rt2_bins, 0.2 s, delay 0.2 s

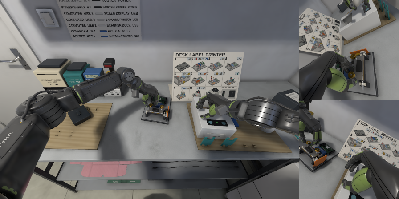R 462 -230 971, 23 26 -94, 96 8 26, 29, tips 15 25 125, 23 69 125, 6 69 125, -10 40 66, -22 39 59. L 564 -7 910, 1 -1 -100, -29 96 -2, 19, tips 18 -30 124, 24 -62 125, 7 -65 124, -10 -42 56, -22 -42 51. Base. Head 0 43. Camera 106 -2 1382, 72 0 -69, 0 -100 0

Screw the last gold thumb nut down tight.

0 128 128 128 128 128 128 177 128 128 128 128 128 128 128 128 128 128 128 128 128 128 128 127 128 128 127 128 187 199 128 128 128 128 126 128 128 128 128 128 128 131 128 128 128 128 128 128 128 128
